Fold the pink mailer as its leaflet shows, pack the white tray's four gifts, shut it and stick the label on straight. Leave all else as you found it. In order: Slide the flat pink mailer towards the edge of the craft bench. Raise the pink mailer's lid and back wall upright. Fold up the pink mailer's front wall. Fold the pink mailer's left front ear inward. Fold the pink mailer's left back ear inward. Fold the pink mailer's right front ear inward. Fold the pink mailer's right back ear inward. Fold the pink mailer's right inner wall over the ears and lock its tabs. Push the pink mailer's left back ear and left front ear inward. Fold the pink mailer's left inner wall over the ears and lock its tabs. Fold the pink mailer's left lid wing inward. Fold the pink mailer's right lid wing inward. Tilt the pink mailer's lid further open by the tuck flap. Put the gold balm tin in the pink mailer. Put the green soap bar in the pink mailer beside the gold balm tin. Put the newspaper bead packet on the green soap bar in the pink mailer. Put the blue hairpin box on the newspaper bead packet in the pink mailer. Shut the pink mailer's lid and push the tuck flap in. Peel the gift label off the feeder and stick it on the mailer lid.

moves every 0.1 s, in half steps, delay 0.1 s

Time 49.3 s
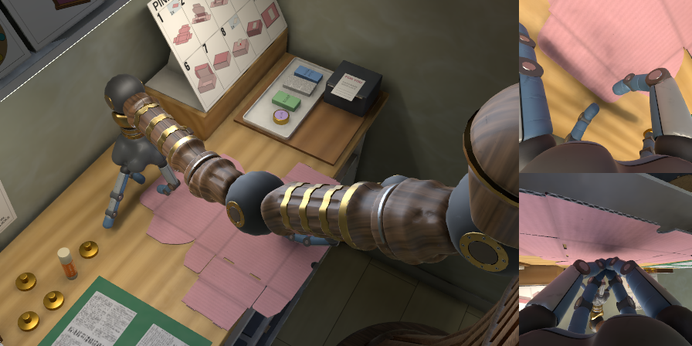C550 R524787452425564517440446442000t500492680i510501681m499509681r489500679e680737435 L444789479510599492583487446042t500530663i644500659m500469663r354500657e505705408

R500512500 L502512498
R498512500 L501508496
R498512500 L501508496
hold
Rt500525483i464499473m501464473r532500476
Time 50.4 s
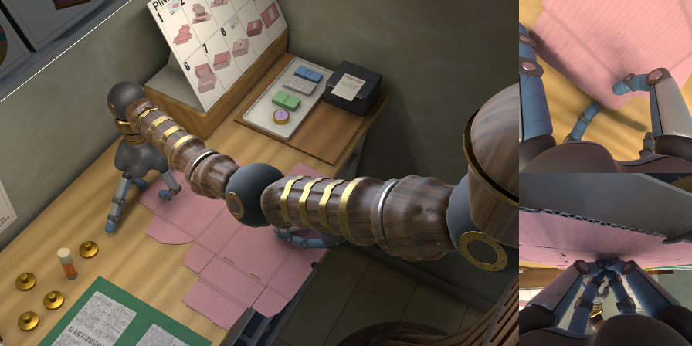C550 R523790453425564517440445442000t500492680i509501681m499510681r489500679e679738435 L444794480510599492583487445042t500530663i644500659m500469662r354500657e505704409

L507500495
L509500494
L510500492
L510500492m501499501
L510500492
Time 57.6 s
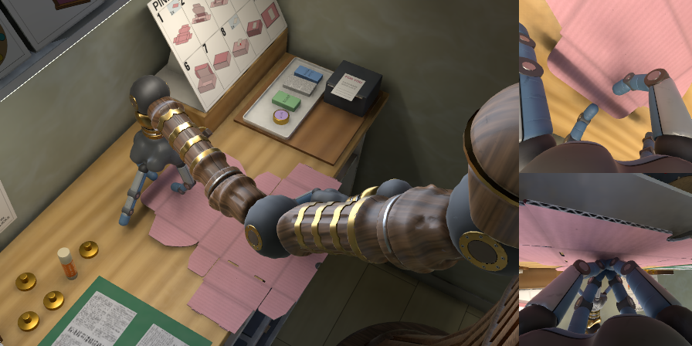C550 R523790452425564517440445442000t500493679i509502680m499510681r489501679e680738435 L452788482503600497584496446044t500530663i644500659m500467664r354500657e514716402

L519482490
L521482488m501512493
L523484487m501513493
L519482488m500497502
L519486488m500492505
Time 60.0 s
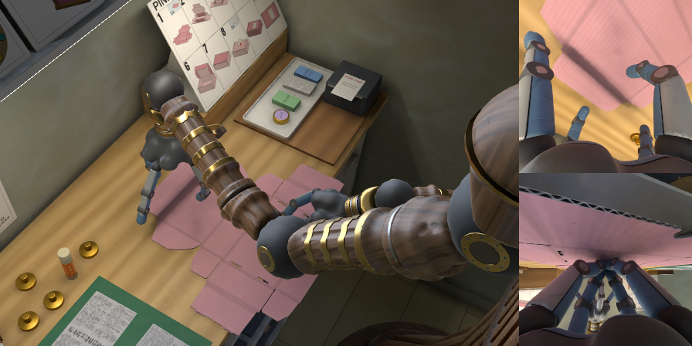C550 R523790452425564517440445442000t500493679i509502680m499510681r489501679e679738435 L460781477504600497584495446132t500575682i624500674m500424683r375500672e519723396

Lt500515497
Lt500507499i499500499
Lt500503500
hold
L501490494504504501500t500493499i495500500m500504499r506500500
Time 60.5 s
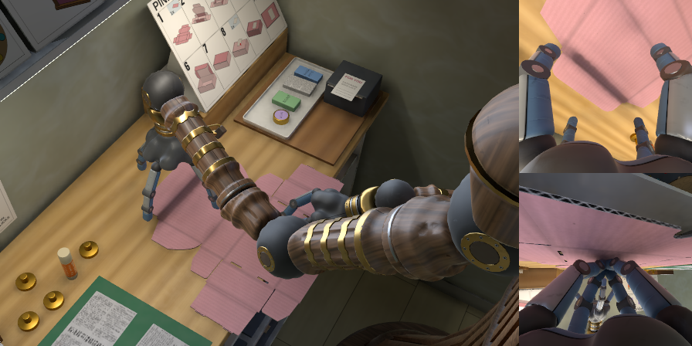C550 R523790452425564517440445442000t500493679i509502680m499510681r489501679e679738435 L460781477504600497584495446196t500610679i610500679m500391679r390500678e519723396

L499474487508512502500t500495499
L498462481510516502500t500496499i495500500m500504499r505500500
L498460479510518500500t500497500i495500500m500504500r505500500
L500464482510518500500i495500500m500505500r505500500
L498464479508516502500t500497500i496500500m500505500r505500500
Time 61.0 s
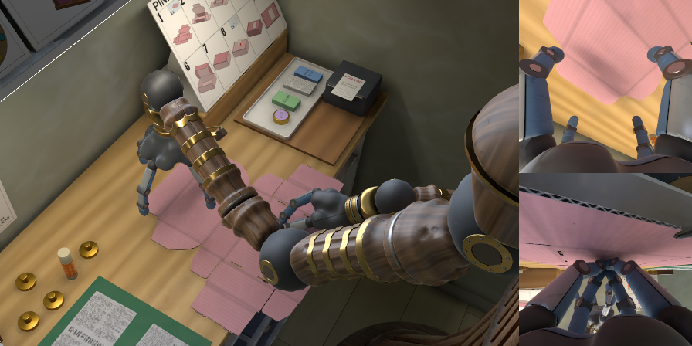C550 R523790452425564517440445442000t500493679i509502680m499510681r489501679e679738435 L460774474502600504578500437187t500603679i603500679m500397679r397500679e520726391

R500504500 L499468477508518502500t500497500i496500500m500505500r505500500
R500498502 L496470479510518500500t500497500i496500500m500505500r505500500
R502492500 L496474479510516500500t500497500i496500500m500505500r505500500
R507486497 L497480477510516500500t500497500i496500500m500505500r505500500
R515486489 L497484477510518500500t500496500i496500500m500505500r505500500
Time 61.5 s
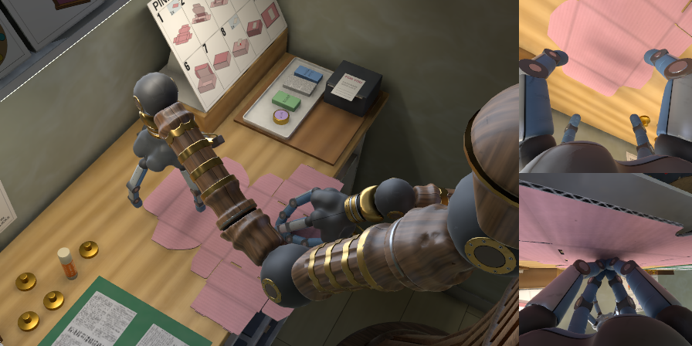C550 R523789453425564517440445442000t500492680i509501681m499510681r489500679e679738435 L459766469502599513566508425174t500598679i596500679m500405679r406500679e521729385

R524492485 L497488477510518502500t500496500i496500500m500505500r505500500
R528498481 L497494475510516500500t500496500i496500500m500505500r505500500
R528500481 L495498474513514497500t500496500i496500500m500505500r505500500
R526502483 L492500472515512495500t500496500i495500500m500505500r505500500
R526504483 L492502470515510495500t500496500i495500500m500505500r505500500
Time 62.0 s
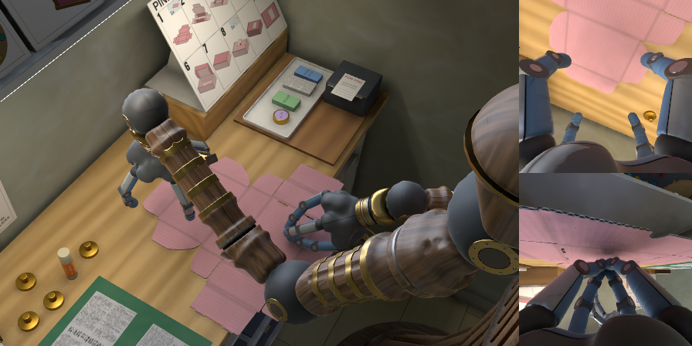C550 R529788449425564517440446442000t500492680i509501681m499510681r489500679e685735433 L457763462505597523553517417160t500592679i590500679m500413679r413500679e523732379

R521504486 L493502468516510493500t500496500i495500500m500505500r505500500
R514506493 L493502466518512494500t500496500i495500500m500505500r505500500
R505506497 L493502466518512494500t500496500i495500500m500505500r505500500
R502506498 L491504465516510493500t500496500i495500500m500505500r505500500
R502504498 L491504465515510495500t500496500i495500500m500505500r505500500
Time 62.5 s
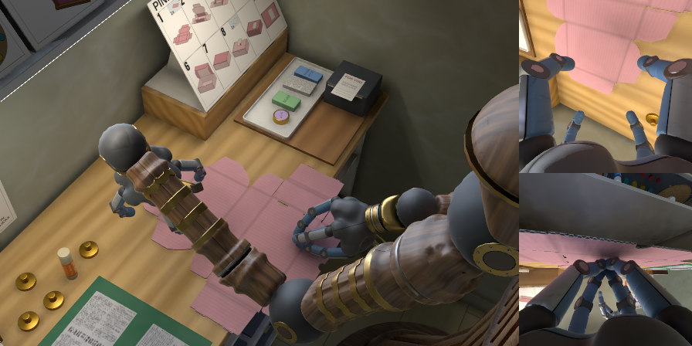C550 R533789446425564517440446442000t500492680i509501681m499510681r489500679e689732431 L455764454514592537545527415146t500585679i582500679m500420679r420500679e525735372

L491504463515510495500t500496500i495500500m500505500r505500500
R502502498 L493504466516512493500t500495500i495500500m500505500r505500500
L493506468516512493500t500495500i495500500m500505500r505500500
R502502500 L492510472518510494500t500496500i495500500m500505500r505500500
R502504500t500523485i466499475m501466475r530500478 L492514472518506492500t500496500i495500500m500505500r505500500
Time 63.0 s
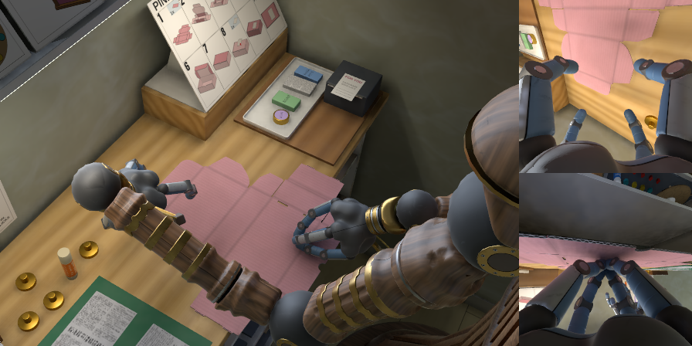C550 R533790446425564517440446442000t500492680i509501681m499510681r489500679e689732431 L452765445523584548538538416132t500578679i575500679m500427679r428500679e525736367

Rt500524484i465499474m501464474r532500477 L491518474516506491500t500495500i495500500m500505500r505500500
R502504500t500525483i463499472m501463472r533499475 L491526474516506491500t500495500i495500500m500505500r505500500
R502504500 L489534473516506491500t500495500i495500500m500505500r505500500
R502504500 L489540473516504491500t500495500i495500500m500505500r505500500
R502504500 L489544473517504489500t500495500i495500500m500505500r505500500
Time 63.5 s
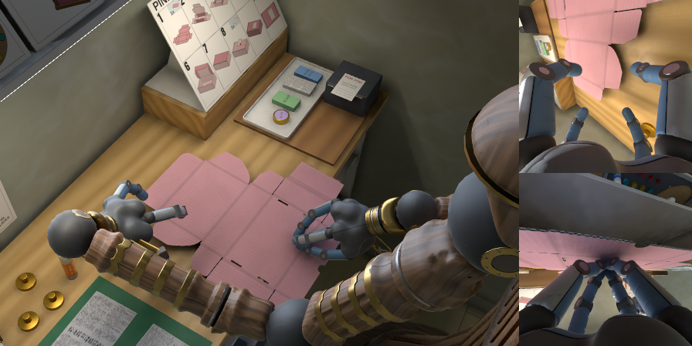C550 R533790446425564517440445442000t500492679i509501681m499510681r489501679e689732431 L450772438534573560536549420117t500571679i568500679m500434679r435500679e523736363

R502504500 L493548476519506490500t500495500i495500500m500505500r505500500
R502504500 L494536482513504495500t500495500i495500500m500505500r505500500
L500516492t500495500i495500500m500505500r505500500
Lt500495500i495500500m500505500r505500500
Lt500495500i495500500m500505500r505500500
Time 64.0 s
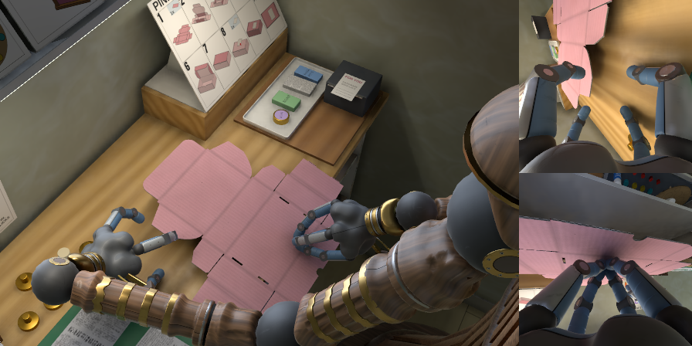C550 R533791446425564517440446442000t500492680i509501681m499510681r489501679e689732431 L447782433541562567537556426102t500563679i561500679m500441679r442500679e519734361

L502498500500500500500t500495500i495500500m500505500r505500500
Lt500495500i495500500m500505500r505500500
Lt500495500i495500500m500505500r505500500
Lt500495500i495500500m500505500r505500500
Lt500495500i495500500m500505500r505500500
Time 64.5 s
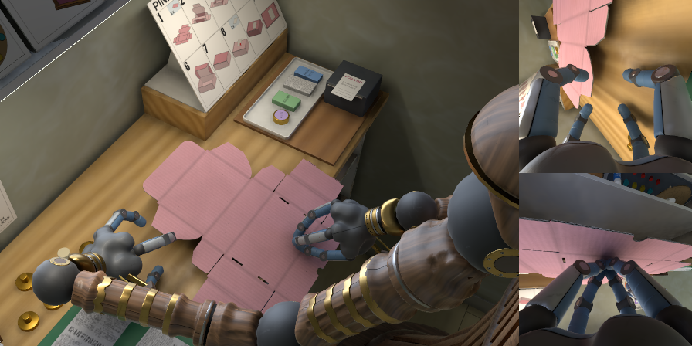C550 R533791446425564517440446442000t500492679i509501681m499510681r489501679e689732431 L448782433541562567537556426087t500555679i553500679m500449679r449500679e520734361

Lt500495500i495500500m500505500r505500500
Lt500495500i495500500m500505500r505500500
Lt500495500i495500500m500505500r505500500
Lt500495500i495500500m500505500r505500500
Lt500495500i495500500m500505500r505500500
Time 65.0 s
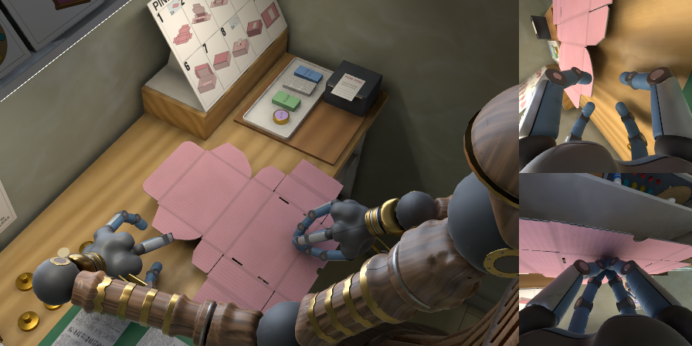C550 R533791446425564517440446442000t500492679i509501681m499510681r489501679e689732431 L448782433541562567537556426071t500547679i546500679m500456679r457500679e520734361

Lt500495500i495500500m500505500r505500500
Lt500495500i495500500m500505500r505500500
Lt500495500i495500500m500505500r505500500
Lt500495500i495500500m500505500r505500500
Lt500495500i495500500m500505500r505500500
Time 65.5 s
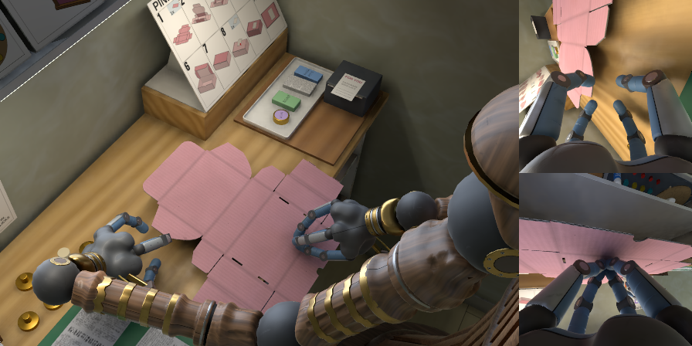C550 R533791446425564517440446442000t500492679i509501681m499510681r489501679e689732431 L448782433541562567537556426056t500539679i539500679m500464679r464500679e520734361

Lt500495500i495500500m500505500r505500500
Lt500495500i495500500m500505500r505500500
Lt500495500i495500500m500505500r505500500
Lt500495500i494500500m500505500r505500500
Lt500495500i494500500m500505500r505500500
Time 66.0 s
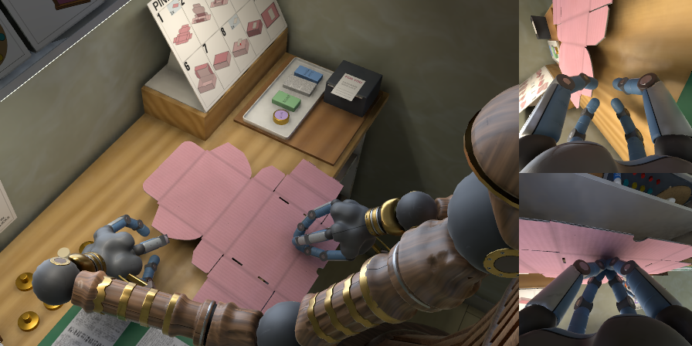C550 R533791446425564517440446442000t500492679i509501681m499510681r489501679e689732431 L448782433541562567537556426041t500531679i531500679m500471679r471500679e520734361

Lt500495500i494500500m500505500r505500500
Lt500495500i494500500m500505500r505500500
Lt500495500i494500500m500506500r506500500
Lt500495500i494500500m500506500r506500500
Lt500495500i494500499m500506499r506500499
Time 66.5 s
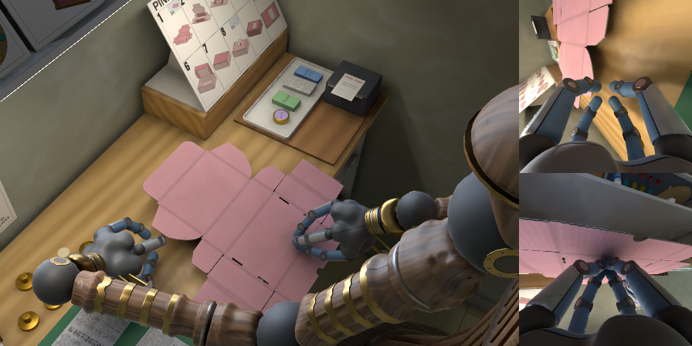C550 R533791446425564517440446442000t500492679i509501681m499510681r489501679e689732431 L448782433541562567537556426025t500523679i523500679m500478679r479500679e520734361

Lt500495500i494500499m500506499r506500499
Lt500495500i494500500m500506500r506500500
Lt500495500i495500500
Lt500495500i495500500m500505500r505500500
Lt500495500i494500500m500506500r506500500
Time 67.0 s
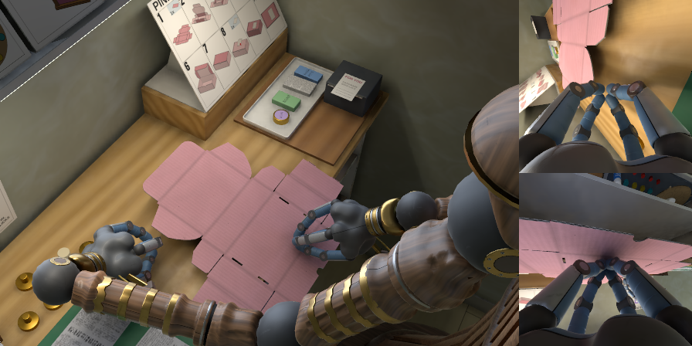C550 R533791446425564517440446442000t500492679i509501681m499510681r489501679e689732431 L448782433541562567537556426009t500515679i515500679m500486679r487500679e520734361

Lt500495499i494500499m500506499r506500499
R502502500 L503500503502500498500t500494500i493500499m499507499r506500499
L509508506507500495500t500497498i494500497m499506497r506500497
R502504500 L512514511509500494500t500489494i483500491m500517491r517500491
R502504500 L513514515512500492500t500480488i471500481m500529481r529500481
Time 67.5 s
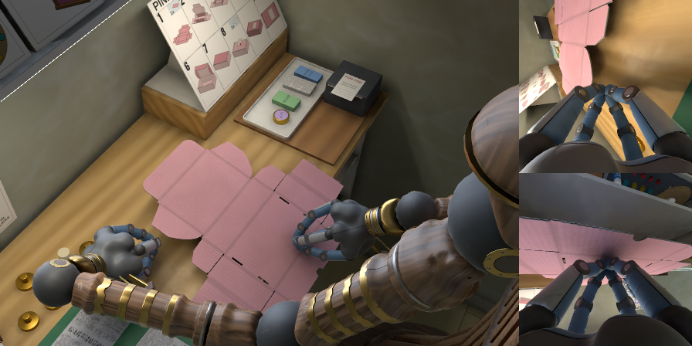C550 R533791446425564517440446442000t500492679i509501681m499510681r489501679e689732431 L448783434542559569538557427004t500512681i512500681m500488682r489500681e519734361

R502504500 L515512515514500493500t500474483i462500473m500538472r538500472
R502504500 L517508516511500494500i463500473m500538472
L517506518509500494500t500475483
L518504522507500495500
R502502500 L519504525507500495500
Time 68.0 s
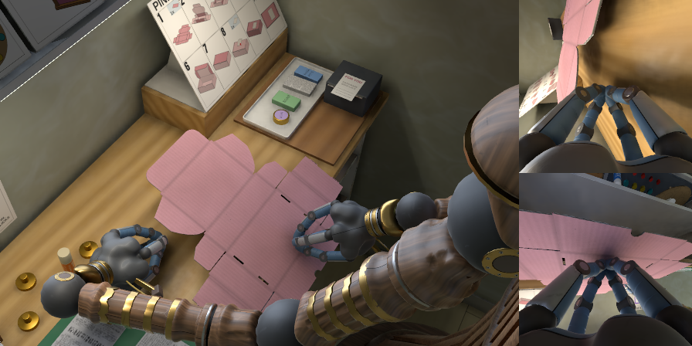C550 R533792446425564517440446442000t500492679i509501681m499510681r489501679e689732431 L452786438546548574542562434000t500510679i509500680m500491680r491500680e519734362

L520502529507500495500
L517500526507498497500
L512500513
hold
hold
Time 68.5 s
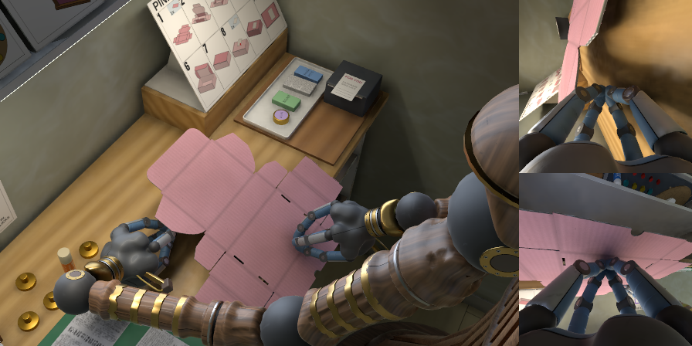C550 R533792446425564517440445442000t500492679i509501681m499510681r489501679e689732431 L456787445547543577544564437000t500510679i509500680m500491680r491500680e521735364

hold
hold
hold
L502496502
hold
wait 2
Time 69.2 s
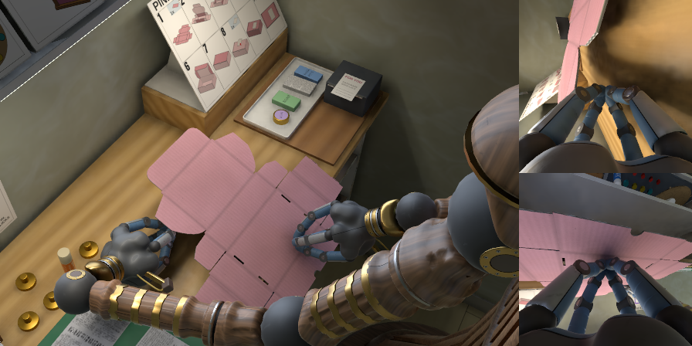C550 R533792446425564517440446442000t500492679i509501681m499510681r489501679e689732431 L456786445547543577544564437000t500510679i509500680m500491680r491500680e521735364

R502496500
R502490500
R500484502
R495480505
R481478512
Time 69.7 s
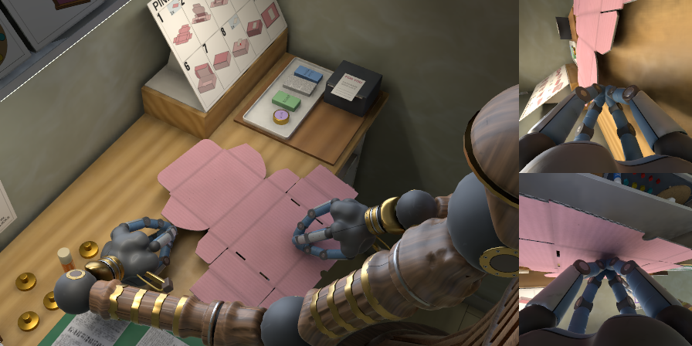C550 R533790446425564517440446442000t500492680i509501681m499510681r489500679e689732431 L456786445547543577544564437000t500510679i509500680m500491680r491500680e521735364

R467478520
R460478526
R457482528
R462488525
R469496520
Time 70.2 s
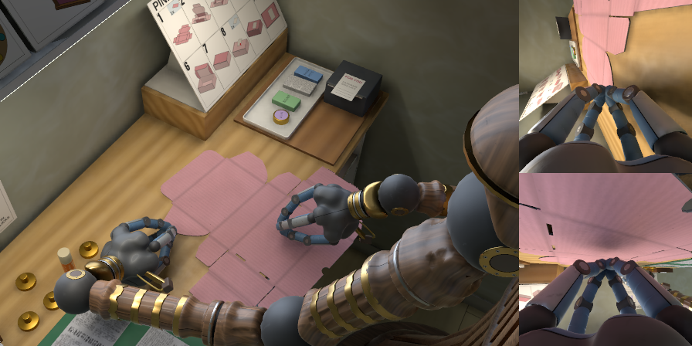C550 R523784452425564517440446442000t500492680i509501681m499510681r489500679e680737435 L456786445547543577544564437000t500510679i509500680m500491680r491500680e521735364

R483506513
R493512505
R498512502
R502512502
R502512502
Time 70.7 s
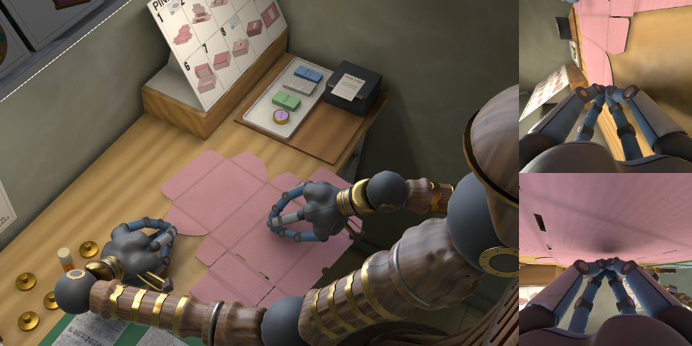C550 R519787455425564517440446442000t500492680i509501681m499510681r489500679e675740437 L456786445547543577544564437000t500510679i509500680m500491680r491500680e521735364

R502510502
R502508500
R502508500
R502508500
R502506500
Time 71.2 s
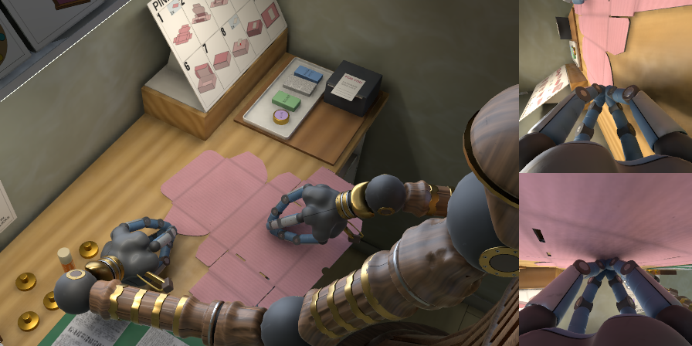C550 R519790455425564517440446442000t500492680i509501681m499510681r489500679e675740437 L456786445547543577544564437000t500510679i509500680m500491680r491500680e521735364

hold
R502504500
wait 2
R500496500 L497488495494496491500t500480486i469500476m500532476r532500476
R503488497 L494478491490490481500t500501497i490500489m500510489r510500489
R517484487 L492474488488488479500t500515499i516500498m500484498r484500498
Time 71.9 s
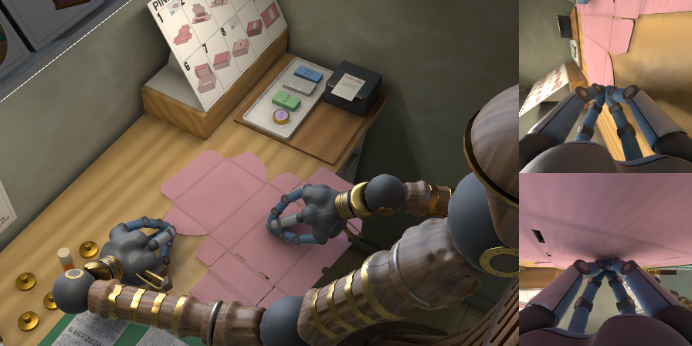C550 R518789455425564517440446442000t500492680i509501681m499510681r489500679e675740437 L455785444547543577549560437000t500510679i510500680m500491680r491500680e521735364

R536488475 L494474489486490479500t500525502i522499501m500482498r482500498
R558496457 L496476489486490479500t500519501i522499501m500479501r479499501
R570504447 L496480491488488479500t500511500i515500501m500484502r484500502
R561506454 L497484493488488479500i507500500
R544508468 L498486498488488479500
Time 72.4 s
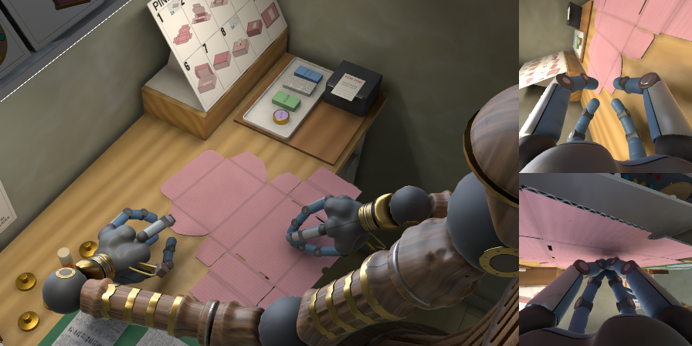C550 R531788445425565517440446442000t500492680i509501681m499510681r489500679e686734433 L454779441547543577567540437046t500534679i533500678m500468678r468500678e520734363

R522510484 L500490500488490477500
R507510495 L500492500493492476500
R500506500 L500494500495492474500
R502504500t500523485i466499475m501466475r530500478 L502494500495492474500
R502504500t500518488i472499481m501472481r524500483 L504492501493492476500
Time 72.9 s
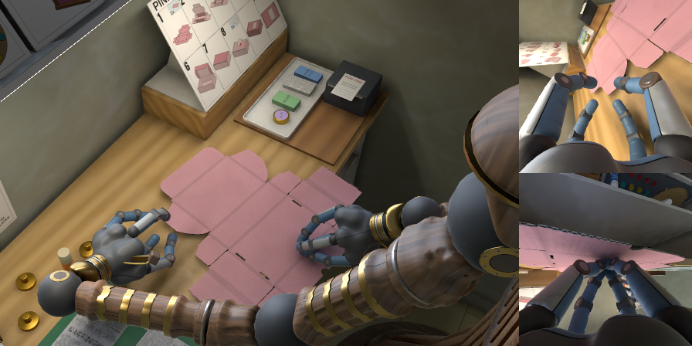C550 R535790442425564517440446442000t500492680i509501681m499510681r489500679e691731430 L453777441550538578579517441050t500535679i534500679m500465679r465500679e519733364

R502506500t500520488i470499480m501470480r526499482 L503492503493492476500e488496498
Rt500522485i467499476m501466476r530499479 L503494503495492474500
R502504500 L504496501495492474500
R502504500t500523485i465499475m501465475r531500478 L504494501495492474500
R502504500t500521486i468499477m501468477r529500480 L503496503495492474500
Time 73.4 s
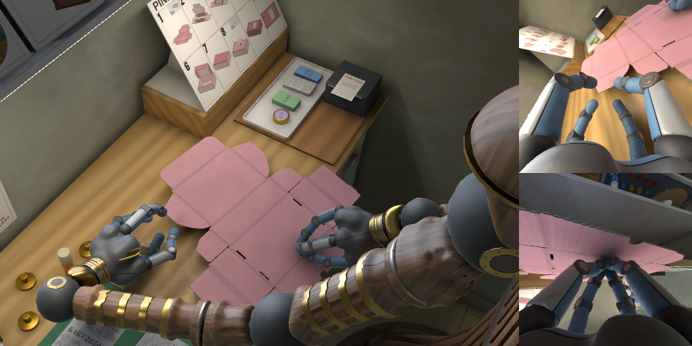C550 R535792442425564517440446442000t500492679i510501681m499510681r489500679e691731430 L454775441552530580585494447050t500535679i534500679m500465679r465500679e517732364

R502504500t500516490i476499484m501475484r521500486 L505496505495492476500
R504506499t500513493i480499488m501480488r517499490 L505496505493492476500
L507496506493492474500
R502504500m501479487 L509496506495492474500
R502504500t500515491i478499486m501478486r519500488 L509498508495492474500
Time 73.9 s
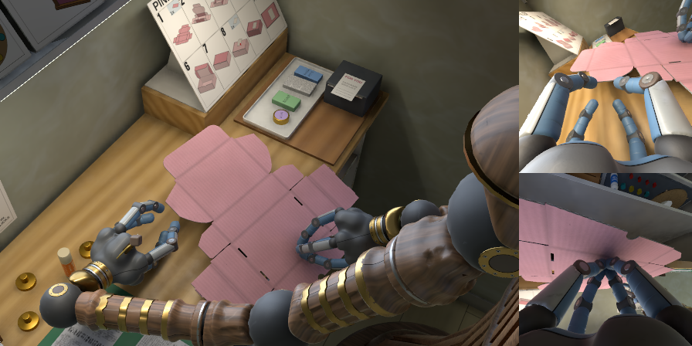C550 R535793442425564517440446442000t500492680i510501681m499510681r489500680e691731430 L455774443552522582584470455050t500535679i534500679m500465679r465500679e516732365

R502504500t500516491i476499485m501476485r521500487 L507500508495492476500
Rt500518489i473499482m501473482r524500485 L505500505497496487500
Rt500520487i470499479m501470479r527500482
Ri469499478m501469478r528499481
Rt500523485i466499476m501466476r531499479
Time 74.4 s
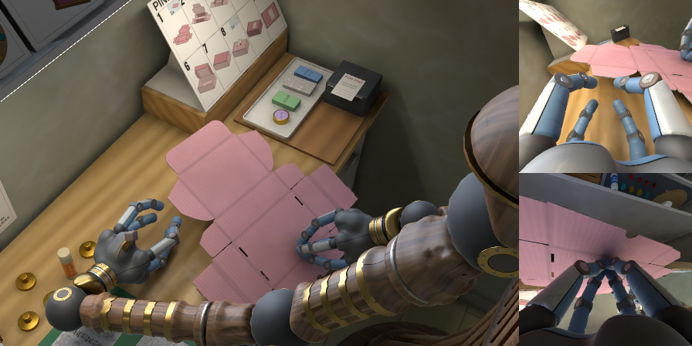C550 R535794442425564517440446442000t500492680i510501681m499510681r489501679e691731430 L455774444552517584581457459050t500535679i534500679m500465679r465500679e517732366

Rt500523484i465498474m501465474r532499477
Ri465498475m501465475
hold
Rt500519488i471499480m501471480r526499483 L504494501502500500500
Rt500514492i479499487m501479487r518500489 L510482502508506502500
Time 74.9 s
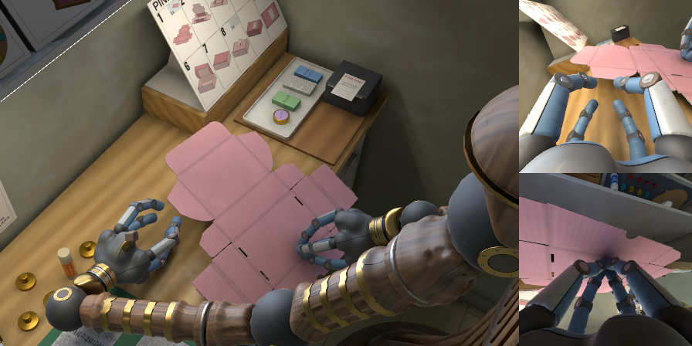C550 R535794442425564517440446442000t500492679i510501681m499510681r489500679e691731430 L456774444552517584581457459050t500535679i534500679m500465679r465500679e517732366

Rt500513493i480499488m501480488r517500490 L515476505514510503500
L518480510514510503500
L519486514512510502500
Rt500514492i478499487m501478487r519499489 L519492518
Rt500516491i475498485m501476485r521499487 L520496521502504498500
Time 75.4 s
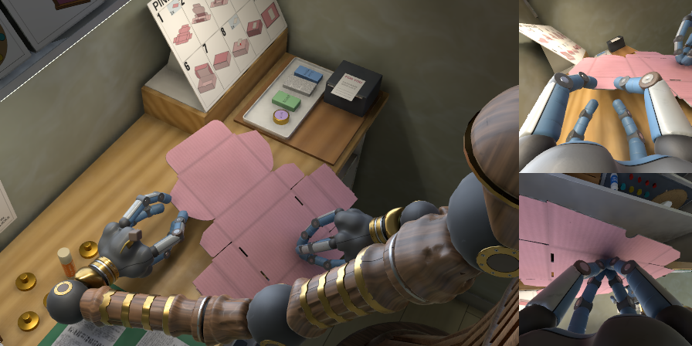C550 R535794442425564517440446442000t500492680i510502681m499510681r489501680e691731430 L460769447558510581578464449050t500535679i534500679m500465679r465500679e515731367

Rt500517489i473498483m501473483r523499485 L525500526502504498500
Rt500518488i472498481m501472481r525499483 L528502531502502498500
Rr525499484 L528504532502502498500
Rt500516490i475498484m501475484r522499486 L524502530
Rt500513493i479499488m501479488r517500490 L513500515
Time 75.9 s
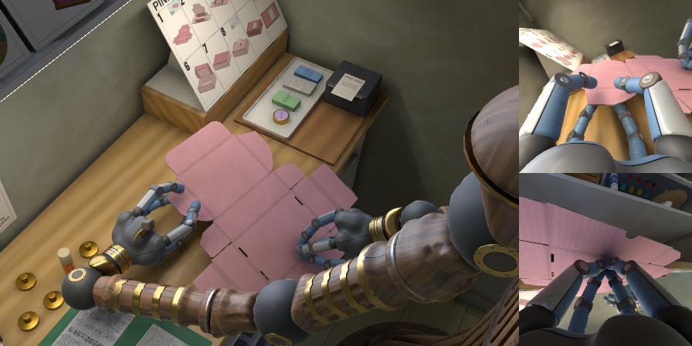C550 R535793442425564517440446442000t500492680i510501681m499510681r489500679e691731430 L466770454560507579576464446050t500535679i534500679m500465679r465500679e518732370

L505500503
Ri480499488m501480488
Rt500511493i482499489m501482489r515499491 Lt500496500i496500500m500504500r504500500
Rt500511494r514499492 Lt500495500m500505500r505500500
Rt500512493r515500491 Lt500495500i495500500m500505500r505500500
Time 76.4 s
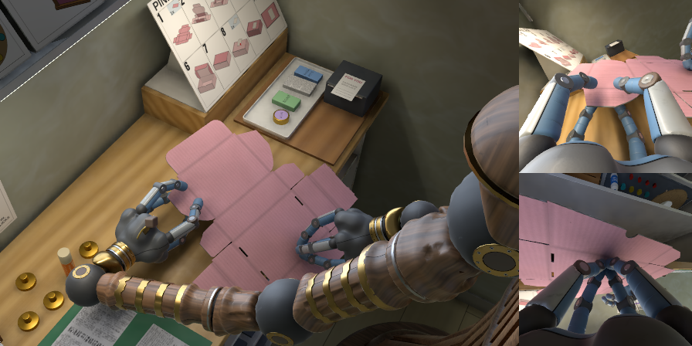C550 R535794442425564517440446442000t500492680i510501681m499510681r488500680e691731430 L467770456560507580576464446046t500533679i533500679m500467679r467500679e519732371

Rt500513493i480499488m501480488r517500490 Lt500495500i495500500m500505500r505500500
Rt500514491i478499486m501478486r519500488 Lt500495500i495500500m500505500r505500500
Lt500495500i495500500m500505500r505500500
Rt500512493i480499489m501481489r516499491 Lt500495500i495500500m500506500r505500500
Rt500513492i479499487m501479487r518500489 Lt500495500i495500500m500506500r505500500
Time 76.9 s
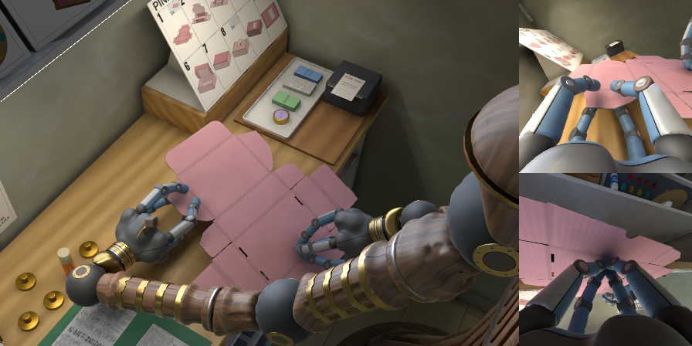C550 R535794442425564517440446442000t500492680i510501681m499510681r489500679e691731430 L467770456560507580576464446031t500525679i526500679m500474679r474500679e519732371

Lt500495500i495500500m500506500r506500500
Lt500495500i495500500m500506500r506500500
Lt500495500i495500500m500506500r506500500
Lt500495500i495500500m500506500r506500500
Lt500495500i494500500m500507499r506500499
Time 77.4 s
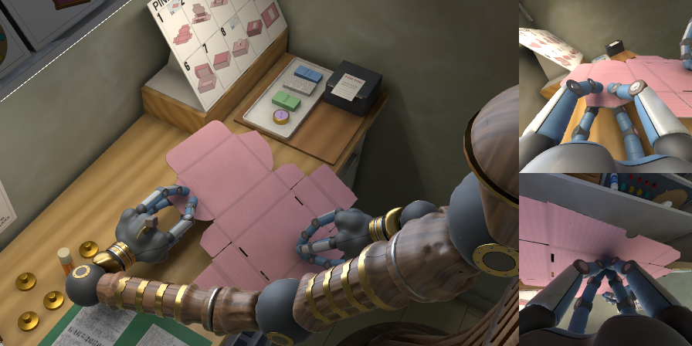C550 R535794442425564517440446442000t500492680i510501681m499510681r489500680e691731430 L467770456560507580576464446014t500517679i519500679m500483680r482500680e519732371

Lt500495500i494500500m500507499r506500499
Lt500499499i494500499m500502499r506500499
Lt500500499i496500499r501500499
Lt500491495i489500493m500513492r512500493
Lt500482490i478500485m500525484r523500484
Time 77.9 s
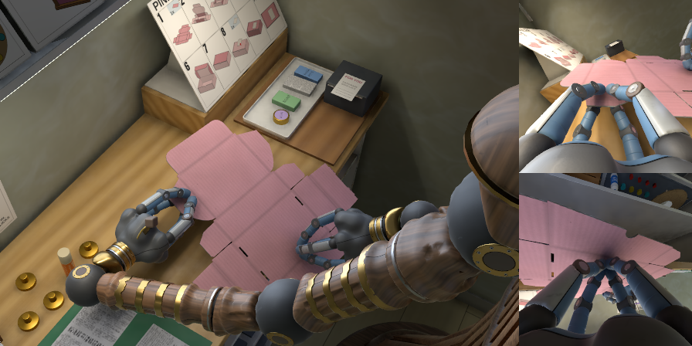C550 R535794442425564517440446442000t500492680i510501681m499510681r489500680e691731430 L467770456560507580576464446009t500515679i513500680m500486680r486500680e519733371

Lt500475485i468499477m501535476r533501476
Lt500477485i470499478m501533476
Lm501532477
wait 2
R504498501
R506494501
R505486503t500515492i477499486m501478486r519500488
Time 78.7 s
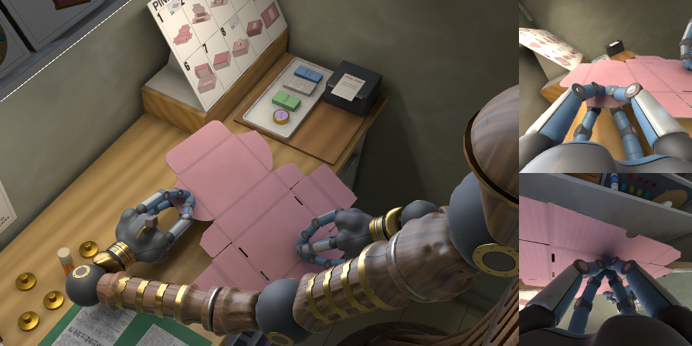C550 R536793442425564517440446442000t500492680i510501681m499510681r489500680e691731430 L467770456560507580576464446003t500511678i511500678m499489678r489499678e519733371

R501480504t500517490i474499483m501474483r523500486 L500498498
R494480509t500519488i471499480m501471480r526500483 L497500493500498498500
R485482515t500521486i468499478m501469478r528500481 L492502488501496496500
R475482521t500523485i465499475m501465475r532500478 L487504483501494496500
R470480524t500525483i462499472m501463472r534500475 L484506480501492496500
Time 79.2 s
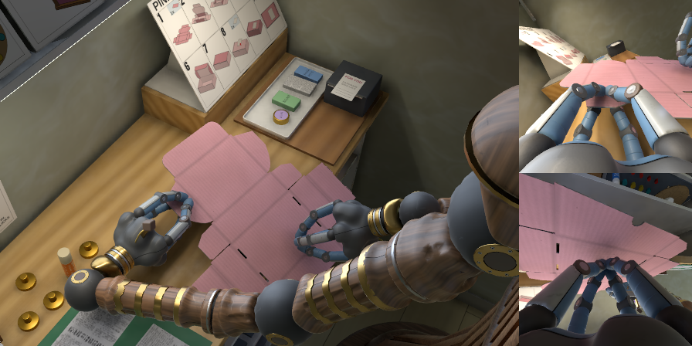C550 R533789445425564517440446442000t500492679i510501681m499510681r489500679e690732431 L465771454559506581576462447003t500511678i511500678m499489678r489499678e519732370

R466480526 L484508478501490494500
R464482527 L486506479501490494500
R462484525 L488506481501492496500
R465488521 L489506483501492496500
R474496519 L491504484501492496500
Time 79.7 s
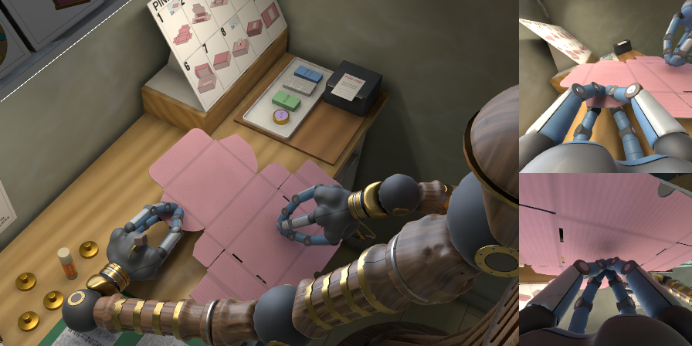C550 R523784452425564517440446442000t500493679i510502681m499510681r489500679e681738436 L461773448552503585578459453003t500511678i511500678m499489678r489499678e518733368

R481500514 L495502487500494498500t499479486i471498479m502532477r531503477
R488506508 L497502493500496498500
R495508503 L498502500
R500508502 L500500502503500505500
R500508502 L504498501506500509500
